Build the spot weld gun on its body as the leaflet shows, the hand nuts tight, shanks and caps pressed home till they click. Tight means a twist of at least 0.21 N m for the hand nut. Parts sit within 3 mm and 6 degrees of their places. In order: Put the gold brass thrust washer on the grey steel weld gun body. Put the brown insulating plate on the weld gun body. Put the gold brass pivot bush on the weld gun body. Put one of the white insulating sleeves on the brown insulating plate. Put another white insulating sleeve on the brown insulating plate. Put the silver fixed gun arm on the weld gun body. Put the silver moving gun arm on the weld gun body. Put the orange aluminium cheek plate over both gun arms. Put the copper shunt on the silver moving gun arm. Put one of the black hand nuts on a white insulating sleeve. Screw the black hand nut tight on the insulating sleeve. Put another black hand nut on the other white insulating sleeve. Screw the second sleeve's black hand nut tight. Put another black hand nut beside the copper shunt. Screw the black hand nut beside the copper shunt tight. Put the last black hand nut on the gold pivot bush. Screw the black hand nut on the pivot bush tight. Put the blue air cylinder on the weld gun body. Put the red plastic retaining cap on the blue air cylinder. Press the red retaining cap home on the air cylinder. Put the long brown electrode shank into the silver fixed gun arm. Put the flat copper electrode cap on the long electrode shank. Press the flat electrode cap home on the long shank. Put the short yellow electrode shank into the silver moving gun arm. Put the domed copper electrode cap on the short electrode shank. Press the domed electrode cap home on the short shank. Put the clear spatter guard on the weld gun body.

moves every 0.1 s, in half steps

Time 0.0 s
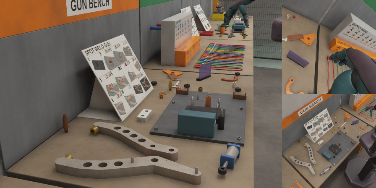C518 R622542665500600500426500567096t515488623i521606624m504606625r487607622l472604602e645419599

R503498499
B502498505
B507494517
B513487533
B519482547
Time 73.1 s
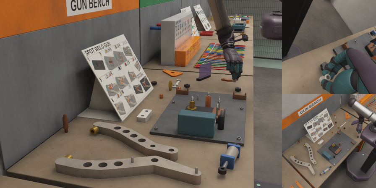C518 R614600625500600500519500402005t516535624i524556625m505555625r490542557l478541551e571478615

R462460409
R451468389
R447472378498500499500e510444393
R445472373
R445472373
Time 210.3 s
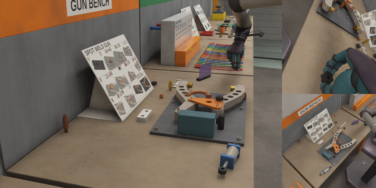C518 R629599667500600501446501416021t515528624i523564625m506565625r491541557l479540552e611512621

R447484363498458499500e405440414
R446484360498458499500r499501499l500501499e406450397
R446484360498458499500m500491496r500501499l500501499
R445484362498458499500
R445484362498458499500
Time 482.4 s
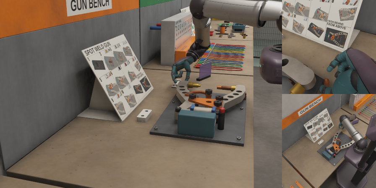C518 R548603620496579438400500506020t515523624i515572625m507543574r490540566l478539559e563515582

R486528492
R495528496
R501532498
R503534499
R503532499
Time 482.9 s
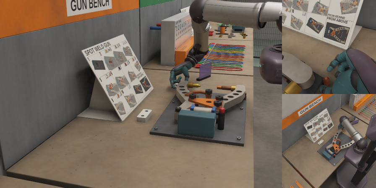C518 R546610619496579438400500506020t515523624i515572625m507543574r490540566l478539559e563519583

R501522498
hold
hold
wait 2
Rt501504500i500496500
R503500499
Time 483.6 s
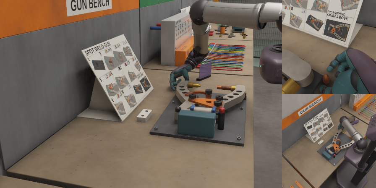C518 R546613619496579438400500506020t515523624i515571625m507543574r490540566l478539559e563521583

Rt500504500
Rt500503500i500496500
Rt500503500i500496500
Rt500503500i500496500
Rt500504500i500496500
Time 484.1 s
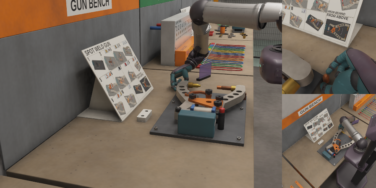C518 R546613619496579438400500506011t516529624i515565625m507543574r490540566l478539559e563521583

Ri500496500
Rt499504500i500496500
Rt499504500i500495500
Rt499504500i500495500
Rt499502499i500498499
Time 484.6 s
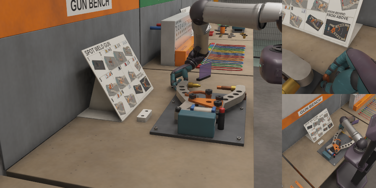C518 R546613619496579438400500506005t516532625i515560626m507543574r490540566l478539559e563521583

R501500498t500506498i501494498m500500498r500500498l501500499
Rt500509497i501491497m500500497r500500497l501500497
R501494498t500505499i501496499
R501470498t500504499m500500497r500500497
R501440498502500501500m500500497r500500497l500500498
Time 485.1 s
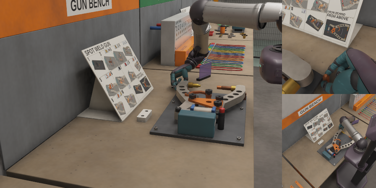C518 R546612619496579438400500506004t515532624i516559625m507544572r490540563l479539557e563520583

R504404495507496503500m500500497
R510380493514490504500e484420462
R517380490521482507500t501505498i500495498m500500497r500501498l500501499
R524396486529474508500t501507498i500494498l500501498
R527422483535470511500t501508498i501493498m500500497r500501498
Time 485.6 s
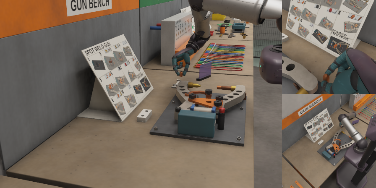C518 R548592618498585447400497498004t515533624i516559625m507544567r490541560l479540554e560505576

R530444482536468512500t501509498i501492498m500500497r500501498l500501498
R530462482536468512500i501491497r500501498l500501498
R531472483536468512500t501510497i501490496m500501498
R530482482538468512500t501511497i502488496r499501498
R531488483538468512500t501510497i501491497
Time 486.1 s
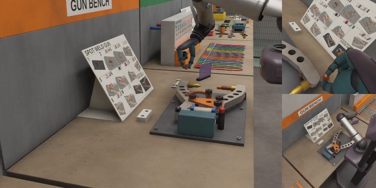C518 R554584616499596471403492475004t515533624i516559625m507545563r490542557l478541552e558497567

R531492483538468512500t501508498i501492498
R531494483536468512500t501505499i501495499
R531498483536468512500m500500502r500500501l501500501e487492466
R531498483538468512500m500499502r500500502e487496466
R532500481538468512500m500499503l501499502
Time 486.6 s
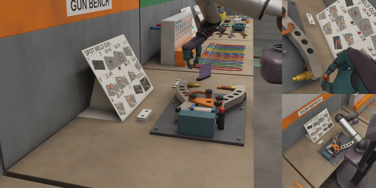C518 R560583614494600496412493452004t516533624i516560626m507545565r490542557l479541552e556494561

R530502481538466512500
R529502480538466512500
R527504479538468512500
R527506479536468512500r500499501
R525508478536468512500
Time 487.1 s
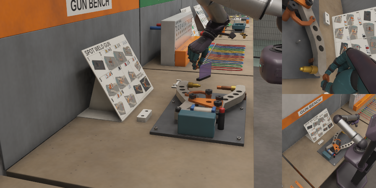C518 R565584611484597520426501433004t516533624i516560626m507544566r490542559l479541553e554493554

R523510477536468512500
R521512477538468512500
R522512475538468512500
R520514474538468512500
R520516474538468512500e487518479
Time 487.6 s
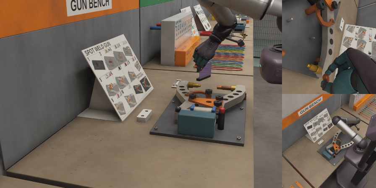C518 R568586607469587539441515420004t516533624i516560626m507544566r490541559l479540554e552493550

R518518475538468512500
R516518474538468512500
R514518473538468512500
R514518473538468512500
R514520473538468512500
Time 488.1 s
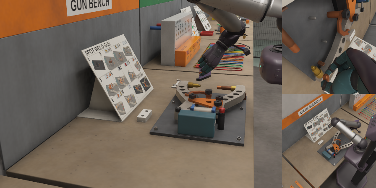C518 R571589602452571551458532415004t516533624i516560626m507544566r490541559l479540554e550498547

R516528474538468512500
R515536476536470512500e487558510
R513550481529476508500
R510558487519484506500
R506546492511490505500
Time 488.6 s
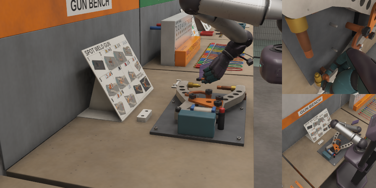C518 R572596598437555555471549418004t516533624i516560626m507544566r490541559l479540554e548508549

R504526495505496502500
hold
R503502499
hold
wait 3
R501500503
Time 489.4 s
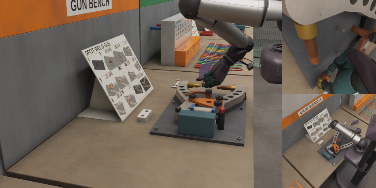C518 R572600598436553555472550418004t516533624i516560626m507544566r490541559l479540554e548511551

Rt502505499
hold
hold
hold
R504512506500498500500
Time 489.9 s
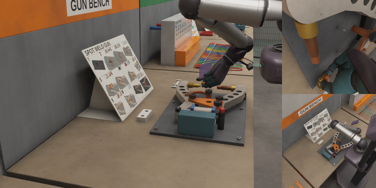C518 R572600598436553555472550418004t517533624i516560626m507544566r490541559l479540554e548511551

R505524513
R502524514
hold
R500506504
R499502502499500497500
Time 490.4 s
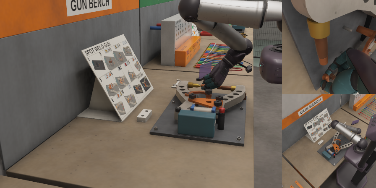C518 R572603600435553555472550418004t517533624i516560626m507544566r490541559l479540554e548514553

R495500502
R492498503
R489498504
R489498504t499505498
R492500503
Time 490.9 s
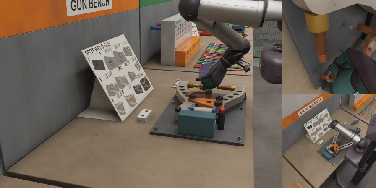C518 R571603601436554554473550418004t517533624i516560626m507544566r490541559l479540554e548513552

hold
hold
hold
hold
Rt500502500i500497499
Rt501500500i500499500
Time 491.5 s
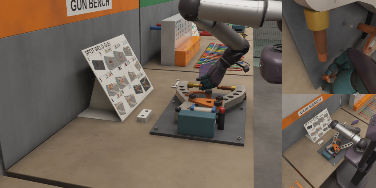C518 R570603601436554554473550418005t516532624i516560626m507544566r490541559l479540554e548513551

Rt500498500i500502500
Rt500497500i500504500
hold
Rt500499500i500504500m500500501r500500501l500500501
Rt499500500i499502500m500500502r500499503
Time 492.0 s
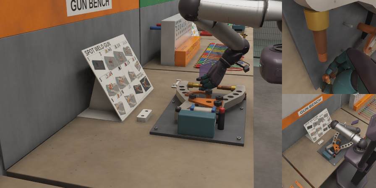C518 R570603601436554554473550418009t516530624i516564626m507544567r490541560l479540554e548513551

Rt499500500r500498503l500500503
Rm500500502r500498503l500500503
Rt500499500m499500502r500500502
R508498497r500500502l500500502
R518498493m500500502
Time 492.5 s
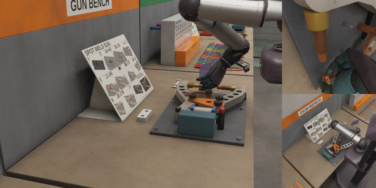C518 R570603600436554554473550418011t515529624i515565626m506544570r490540564l478540558e548513551

R528498491m500500502r500500502
R535500489m500500502e507502525
R531500490m500500502r500501501l501499501e510502526
Rm500500502e507496518
Rm500500502
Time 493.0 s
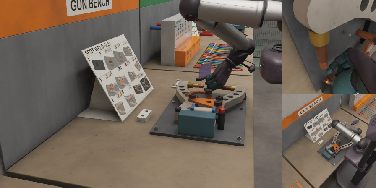C518 R575603599436554554473550418011t515529624i515565626m506543573r490540566l479539559e549514555

Rm500500502
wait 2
Rt500504500i501494500
hold
Rt500504500i501494500
Rt500504500i501494500
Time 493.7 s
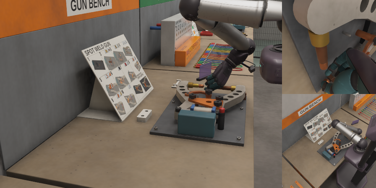C518 R575603599436554554473550418004t515532624i516560626m507543574r490540566l479539559e549513556

Ri500494500
Rt499504500i500494500
Rt499504500i500494499
Rt500504500
Rt500504500
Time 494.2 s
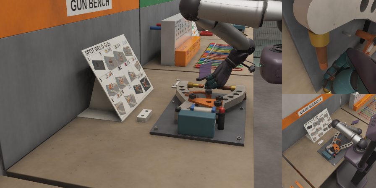C518 R575603599436554554473550418000t515538624i517551625m507543574r490540566l479539559e549513556

Rt500505500
R500498500t500505500
R495500502t501504499i501496499
R489500504t501505498i501494498m500500497r500500498l500500498
R484500506r500500497
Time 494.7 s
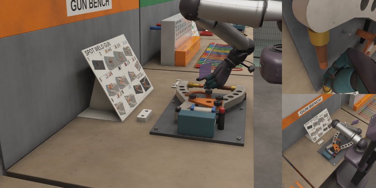C518 R575603599436554554473550418000t515540625i517552626m507543574r490540565l479539559e549513555

R483502508m500500497r500500497l500500497
R481502509t500507498i501493498m500500497r500501498
R483502508t500508497i501491497r500501498l500501498
Rm500500498r500501498
R486502507m500500498
